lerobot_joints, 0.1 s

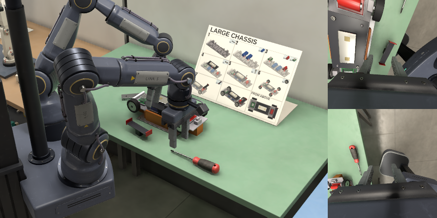R joints -27 -9 -34 115 -26 72 71, 311 -331 217, 0 0 -100, -93 -36 0, 48. L joints -32 40 -6 91 -6 69 -27, 411 15 132, -24 -4 -97, -83 -52 22, 49. Torso joints 530. Base. Camera -327 -1349 1101, 42 73 -54, 86 -51 -1
{"right_j1.pos": -27.1, "right_j2.pos": -9.1, "right_j3.pos": -33.7, "right_j4.pos": 114.8, "right_j5.pos": -26.2, "right_j6.pos": 72.4, "right_j7.pos": 70.5, "right_grip.pos": 44, "left_j1.pos": -31.7, "left_j2.pos": 40.5, "left_j3.pos": -6.4, "left_j4.pos": 91.1, "left_j5.pos": -5.7, "left_j6.pos": 68.9, "left_j7.pos": -27.2, "left_grip.pos": 45, "t1.pos": 529.7, "forward.pos": 0.0, "left.pos": 0.0, "turn_left.pos": 0.0}

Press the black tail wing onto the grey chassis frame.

{"right_j1.pos": -27.1, "right_j2.pos": -9.1, "right_j3.pos": -33.7, "right_j4.pos": 114.8, "right_j5.pos": -26.2, "right_j6.pos": 72.4, "right_j7.pos": 70.5, "right_grip.pos": 44, "left_j1.pos": -37.5, "left_j2.pos": 33.4, "left_j3.pos": -6.0, "left_j4.pos": 106.4, "left_j5.pos": -13.9, "left_j6.pos": 55.9, "left_j7.pos": -28.4, "left_grip.pos": 45, "t1.pos": 529.7, "forward.pos": -0.2, "left.pos": 0.0, "turn_left.pos": 0.0}
